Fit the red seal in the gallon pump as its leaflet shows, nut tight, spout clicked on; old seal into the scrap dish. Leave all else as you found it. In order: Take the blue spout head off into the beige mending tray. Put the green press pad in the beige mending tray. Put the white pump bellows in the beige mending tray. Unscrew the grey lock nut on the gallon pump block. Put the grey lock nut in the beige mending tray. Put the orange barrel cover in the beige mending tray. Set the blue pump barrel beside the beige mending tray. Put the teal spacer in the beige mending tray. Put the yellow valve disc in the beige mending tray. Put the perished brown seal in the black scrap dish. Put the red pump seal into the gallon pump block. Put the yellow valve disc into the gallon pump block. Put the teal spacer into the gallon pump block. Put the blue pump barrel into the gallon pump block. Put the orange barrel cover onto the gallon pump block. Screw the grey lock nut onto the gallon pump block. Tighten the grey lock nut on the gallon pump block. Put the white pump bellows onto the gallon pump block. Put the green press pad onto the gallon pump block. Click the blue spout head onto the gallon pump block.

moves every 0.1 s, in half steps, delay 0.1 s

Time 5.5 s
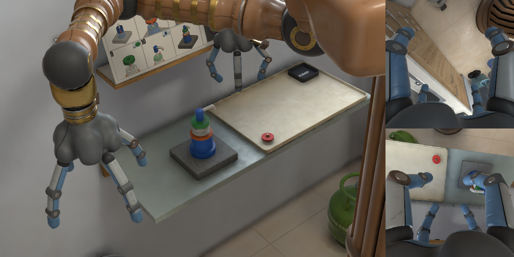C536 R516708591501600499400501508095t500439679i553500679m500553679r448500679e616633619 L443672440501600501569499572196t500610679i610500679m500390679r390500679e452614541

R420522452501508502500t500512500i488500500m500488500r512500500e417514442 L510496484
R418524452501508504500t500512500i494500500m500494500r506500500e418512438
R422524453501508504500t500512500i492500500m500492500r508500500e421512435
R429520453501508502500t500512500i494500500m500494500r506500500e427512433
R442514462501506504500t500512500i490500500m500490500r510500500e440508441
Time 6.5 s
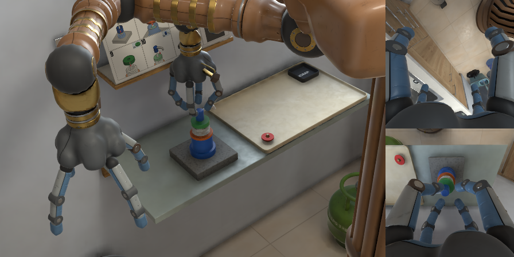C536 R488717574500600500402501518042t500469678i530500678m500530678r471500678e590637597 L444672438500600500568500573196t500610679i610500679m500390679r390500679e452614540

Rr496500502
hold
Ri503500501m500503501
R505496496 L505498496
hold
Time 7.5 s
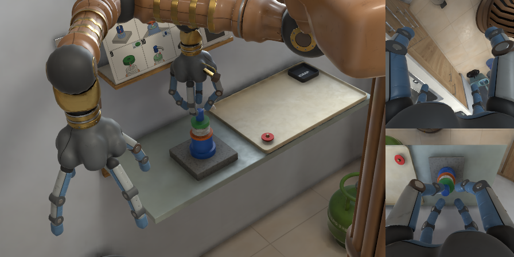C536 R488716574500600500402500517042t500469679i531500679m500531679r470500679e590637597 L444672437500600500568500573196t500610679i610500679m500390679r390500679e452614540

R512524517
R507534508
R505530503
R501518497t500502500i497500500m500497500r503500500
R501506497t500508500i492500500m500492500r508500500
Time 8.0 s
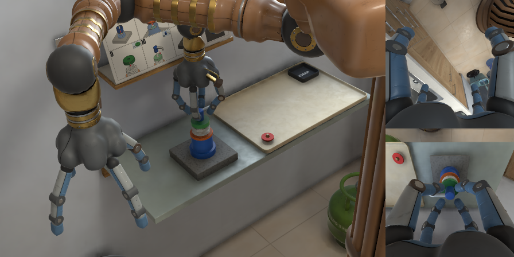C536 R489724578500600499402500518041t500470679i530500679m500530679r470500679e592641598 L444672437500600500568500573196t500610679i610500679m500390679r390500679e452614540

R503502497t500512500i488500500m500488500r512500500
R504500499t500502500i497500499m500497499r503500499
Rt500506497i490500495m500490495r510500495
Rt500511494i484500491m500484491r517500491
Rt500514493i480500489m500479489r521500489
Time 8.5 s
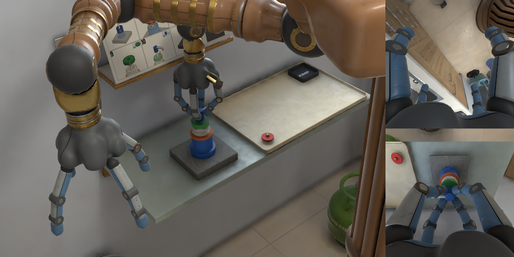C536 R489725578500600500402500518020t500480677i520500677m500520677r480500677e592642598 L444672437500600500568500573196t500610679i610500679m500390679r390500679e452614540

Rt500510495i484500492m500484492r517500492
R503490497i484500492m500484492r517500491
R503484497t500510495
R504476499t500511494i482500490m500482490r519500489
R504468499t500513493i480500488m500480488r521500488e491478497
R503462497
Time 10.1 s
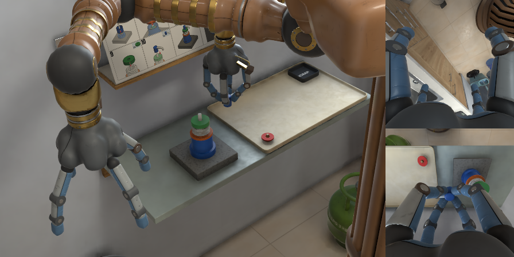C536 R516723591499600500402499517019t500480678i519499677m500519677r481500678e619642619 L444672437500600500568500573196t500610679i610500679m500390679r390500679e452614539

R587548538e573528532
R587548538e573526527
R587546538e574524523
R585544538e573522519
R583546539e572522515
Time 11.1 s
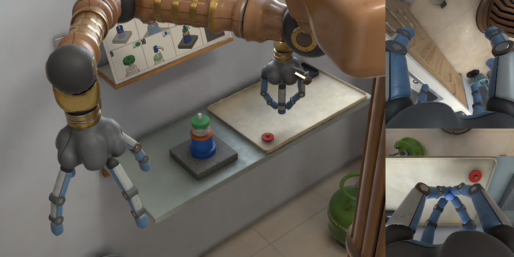C536 R562750614500600500402500517019t500480678i519499677m500519677r481500678e664655630 L444672437500600500568500573196t500610679i610500679m500390679r390500679e452614539

R570540530e556514499
R546534519
R524530509t500512493i480502489m499481489r521501488
R509524503
R504516499t500509495i485501492m499485492r516501491
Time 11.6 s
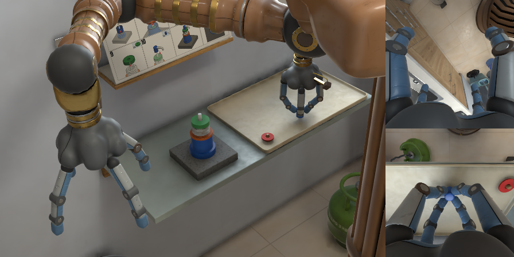C536 R574761620500600500402500517019t500480678i519500677m500519677r480500678e674659629 L444672437500600500568500573196t500610679i610500679m500390679r390500679e451615539

R501508497t500503499i495500498m500495498r506500498
Rt500499500i501500500m500501500r499500500
R502502499t500499500i501500500m500501500r499500500
Rt500498499i502500499m500502499r498500499
Rt500498500i502500500m500502500r498500500
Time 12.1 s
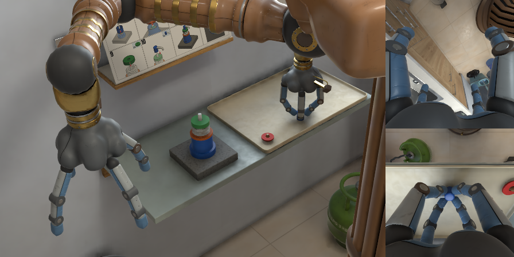C536 R574762620500600500402500517023t500478678i521500678m500521678r479499678e673659629 L444672437500600500568500573196t500610679i610500679m500390679r390500679e452615539

Rt500494500i506500500m500506500r494500500
Rt500493501i508500501m500508501r492500501
Rm500507501
Rt500497501
R502490499
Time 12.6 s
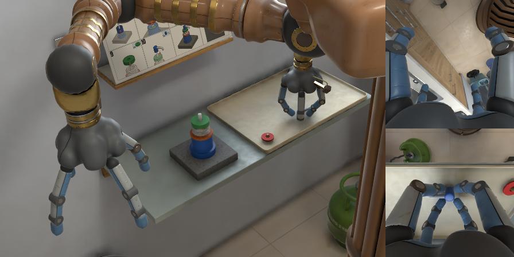C536 R574763620500600500402500517039t500471679i529500678m500529678r471499679e673659629 L444672437500600500568500573196t500610679i610500679m500390679r390500679e452615539

R501476497m500501500
R496454495t500499500i501500500m500501500r499501500
R487428492m500501500e487462512
R467422481t500497500i503500500m500503500r497500500e466458513
R440434468t500498500e437472505
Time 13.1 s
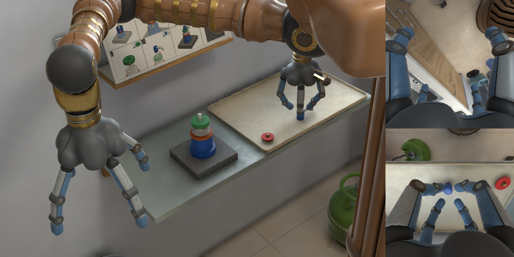C536 R572751619500600500402500518042t500469679i531500679m500531679r469500679e671652632 L444672437500600500568500573196t500610679i610500679m500390679r390500679e452615539

R420448458t500497500i504500500m500504500r497500500e416482499
R415454455e408486493
R415458457t500497500i504500500m500503500r496500500e407488489
R415458457r497500500e407486485
R415458455t500496500i503500500m500503500r496500500e408486481
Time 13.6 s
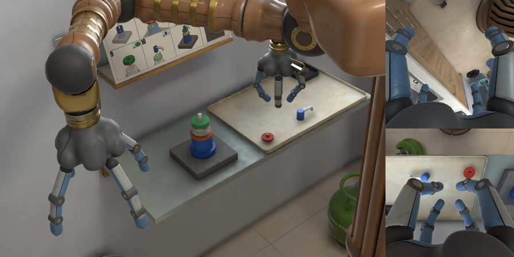C536 R549737608501600500402501518051t500465679i536500679m500535679r465500679e647647629 L444672437500600500568500573196t500610679i610500679m500390679r390500679e452615539

R415458455m500503500e407484477
R415460455t500496500i503500500m500504500r497500500e408484472
R415460455t500498500e410482467
R415464455t500497500i504500500m500504500r496500500e408482462
R412468454e409486455
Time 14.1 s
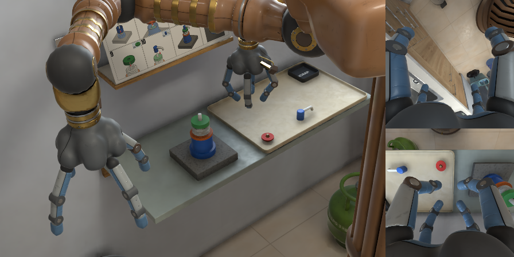C536 R525726596501600500402501518060t500460679i539500679m500540679r461500679e622642621 L444672437500600500569500573196t500610679i610500679m500390679r390500679e452614539

R412474452t500496500i504500500m500504500r496500500e409490449
R409480451e408490441
R410488453t500497500i504500500m500503500r497500500e408492434
R413494456e413496429
R428498464t500498500m500502500r498500500e429500434
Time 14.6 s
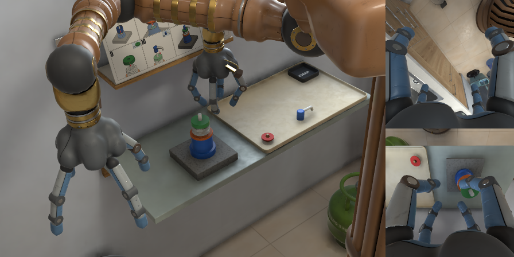C536 R502721584501600499402501518069t500455679i544500679m500544679r456500679e602640608 L444672437500600500568500573196t500610679i610500679m500390679r390500679e452614540

R454502474e452500452
R479504488
R495500497
hold
hold
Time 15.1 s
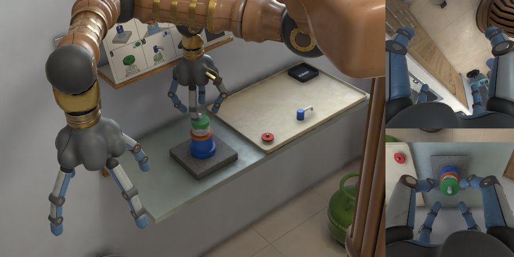C536 R489722578501600500402501518073t500454679i546500679m500546679r454500679e592639598 L444672437500600500568500573196t500610679i610500679m500390679r390500679e452614540

hold
R503510497
R503522497
R503534497
R502538499
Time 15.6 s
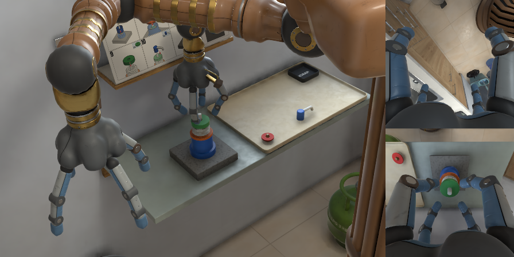C536 R489724578500600500402500517073t500454679i546500679m500546679r454500679e592641598 L444672437500600500568500573196t500610679i610500679m500390679r390500679e452614540

R503530497
R503518497t500503500i498500500m500498500r503500500
R502508499t500509500i492500500m500492500r509500500
Rt500512500i489500500m500488500r512500500
Rt500502499i497500499m500497499r503500499
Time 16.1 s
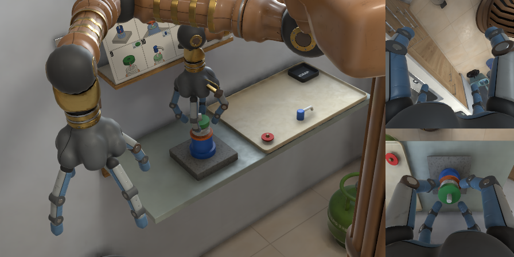C536 R489732578500600500402500517062t500460679i542500679m500542679r459500679e591645596 L444672437500600500568500573196t500610679i610500679m500390679r390500679e452614540

R504498499t500505498i492500498m500492498r508500497
Rt500508497i489500496m500489496r512500495
Rt500509497i489500496m500489496r512500496
R504496499
R504484499
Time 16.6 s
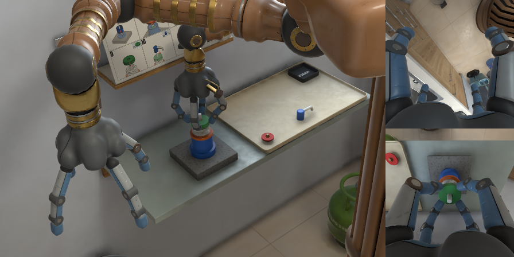C536 R489732578500600500402500517051t500464678i536500678m500535678r465500678e592645596 L444672437500600500568500573196t500610679i610500679m500390679r390500679e452614540

R504468499
R503444497e492468502
R503424497e493458504
R506420500e495460506
R514432504e503468510
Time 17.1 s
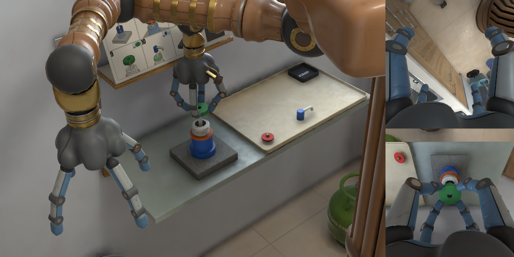C536 R490718578500600500402500517051t500464678i536500678m500535678r465500678e592639599 L444672437500600500568500573196t500610679i610500679m500390679r390500679e452614540

R534462521e518484524
R551496536e539502536
R564526549e551520543
R571540553e557526543
R573546553e561530540
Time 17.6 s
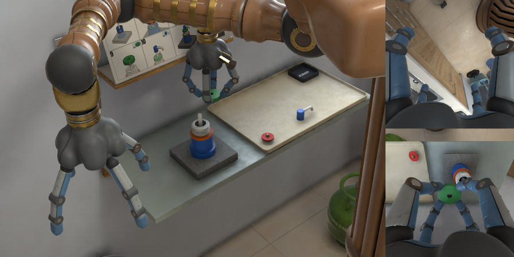C536 R503717589500600500402500518051t500464678i536500678m500535678r465500678e606638612 L444672438500600500568500573196t500610679i610500679m500390679r390500679e452615540

R570544551e559526536
R572548551e561526533
R573546553e562526531
R574544555e563524527
R573546553e562526525
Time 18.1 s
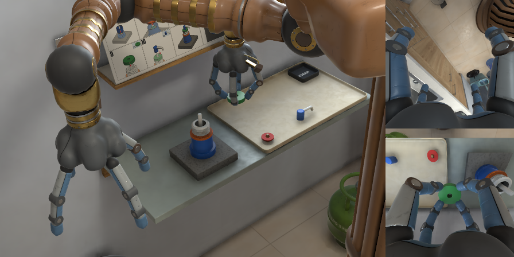C536 R523730604500600500402500517051t500464678i536500678m500535678r465500678e625645622 L444672437500600500568500573196t500610679i610500679m500390679r390500679e452614539

R572546555e561524521
R573544553e562524518
R573544553e561520514
R572548555e560522513
R572544555e558520511
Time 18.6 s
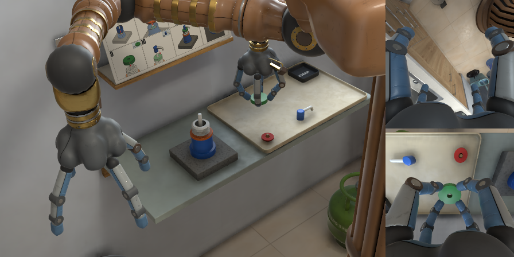C536 R542743620500600500402500517051t500465678i536499678m500535678r465500678e645651628 L444672437500600500568500573196t500610679i610500679m500390679r390500679e452614539

R573544553e559522507
R573544553e556520506
R571544553e553518502
R567542548e546518500
R557538543e537516499
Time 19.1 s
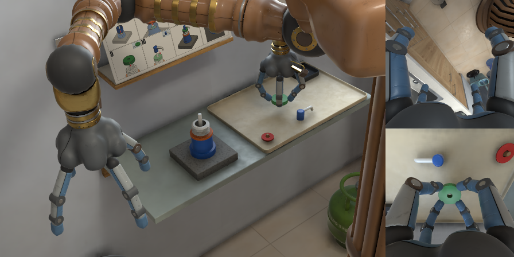C536 R561756635500600499402500517051t500465678i536499678m500535678r465500678e662656630 L444671437500600500568500573196t500610679i610500679m500390679r390500679e452614539

R541536529
R519530515
R508524504
R504518499t500505498i493501497m499493497r508500497
R503508497t500502499i497500499m500498499r503500499
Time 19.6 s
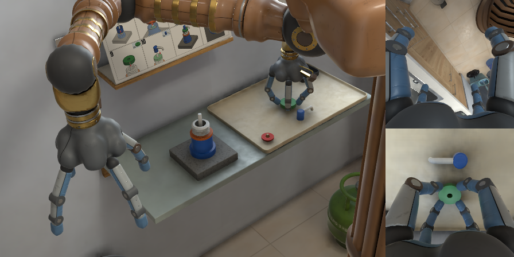C536 R567764640500600499402500517051t500464678i536499678m500535678r465500678e665660629 L444672437500600500568500573196t500610679i610500679m500390679r390500679e451615539

R504502499t500499500i501500500m500501500r499500500
Rt500499500i501500500m500501500r499500500
Rt500498500i502500500m500501500r498500500
Rt500498500i502500500m500502500r498500500
Rt500494500i506500500m500506500r494500500
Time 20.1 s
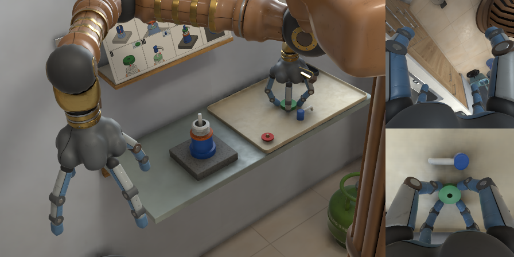C536 R567765640500600500402500518056t500462678i538500678m500538678r462500678e665660628 L444672437500600500568500573196t500610679i610500679m500390679r390500679e452615539

Rt500493500i507500500m500507500r492500500
Ri506500501m500506501
Rt500497501m500504501
R501496497
R501486497i501500500
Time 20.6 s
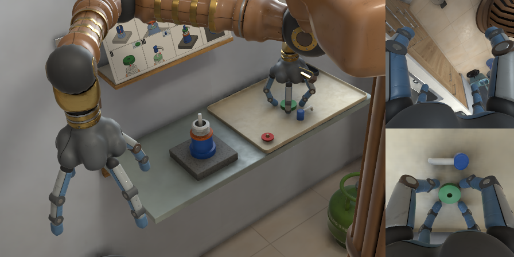C536 R567765640500600500402500518071t500454679i545500679m500545679r455500678e665660628 L444672437500600500568500573196t500610679i610500679m500390679r390500679e451615539

R499474496
R483466484
R463462470e463480503
R446458456e446478502
R435456447e439484498
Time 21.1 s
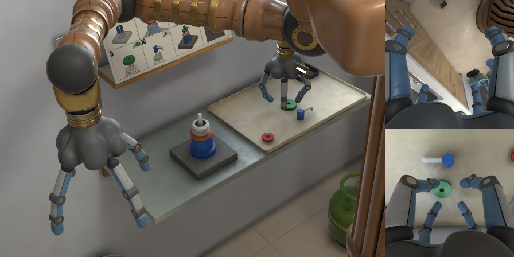C536 R559756634500600500402500518072t500454679i546500679m500546679r454500678e660656629 L444672437500600500568500573196t500610679i610500679m500390679r390500679e452615539

R432456442e433488494
R432456442e430486490
R434456443e429484489
R433456446e428484485
R433456446e428484483
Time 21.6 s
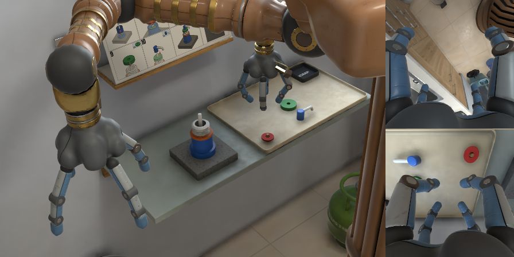C536 R540744618501600500402501518072t500454679i546500679m500546679r454500678e641651627 L444672437500600500568500573196t500610679i610500679m500390679r390500679e452614539

R434456443e429484480
R434458443e428484476
R432456444e427482473
R432458444e425482469
R435458445e426482464
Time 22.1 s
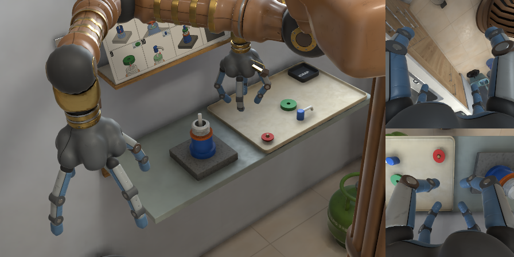C536 R522734604501600500402501518072t500454679i546500679m500546679r454500678e626647622 L444672437500600500568500573196t500610679i610500679m500390679r390500679e452615539

R434458443e425480461
R432458442e424480457
R429460440e422482451
R430466442i499500500m500499500e422484445
R432478444e427490441
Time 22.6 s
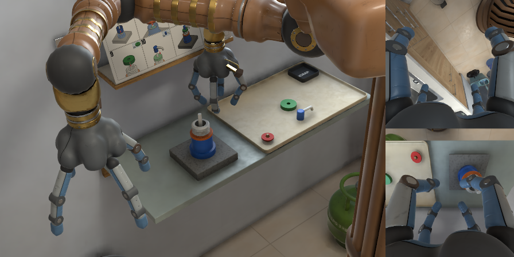C536 R500722587501600500402501518072t500454679i546500679m500546679r454500678e602640608 L444672437500600500568500573196t500610679i610500679m500390679r390500679e452614540

R438488448e433494439
R456498461
R476502476
R493502490
hold
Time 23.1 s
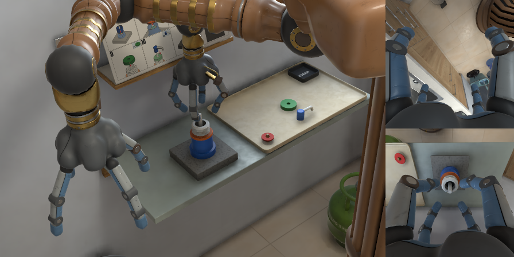C536 R489721578501600500402501518071t500454679i545500679m500545679r454500678e592640598 L444672437500600500568500573196t500610679i610500679m500390679r390500679e452614540

hold
hold
R503510497
R503522497
R502540499
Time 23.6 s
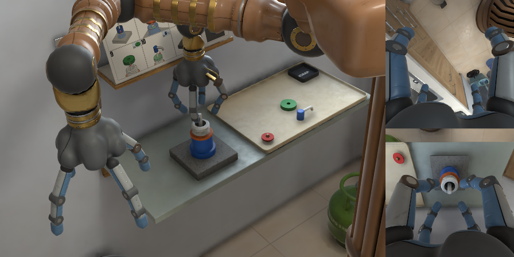C536 R489724578500600500402500517071t500454679i545500679m500545679r454500678e592641598 L444672437500600500568500573196t500610679i610500679m500390679r390500679e452614540

R502552499
R504552499e490524482
R504542499
R504528499
R504518499t500504499i498500500m500497500r502500500
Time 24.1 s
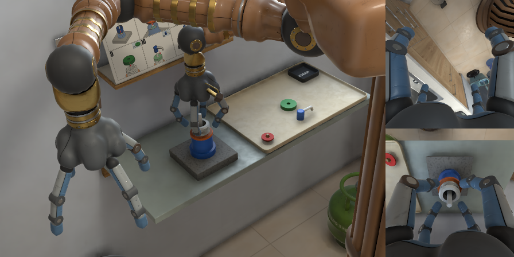C536 R489737578501600500402501517071t500454679i545500679m500545679r454500678e591647595 L444672437500600500568500573196t500610679i610500679m500390679r390500679e452614540

R502508499t500509499i492500500m500492500r507500500
Rt500512500i489500500m500488500r511500500
Rt500509500i490500500m500495500r511500500
Rt500504500i495500500m500495500r504500500
R504498499t500499500i497500500m500499500r504500500
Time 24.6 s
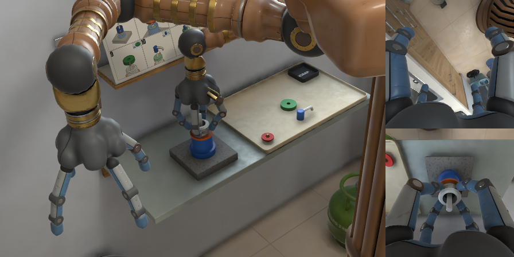C536 R489738578500600500402500517051t500466679i534500679m500536679r465500679e591648595 L444672437500600500568500573196t500610679i610500679m500390679r390500679e452614540

Rt500503499i496500499m500494498r503500499
R504496499t500507498i492500497m500490496r508500497
R504484499t500509497i489500495m500487495r511500495
R502466499
R501442497
R503424497e494460508
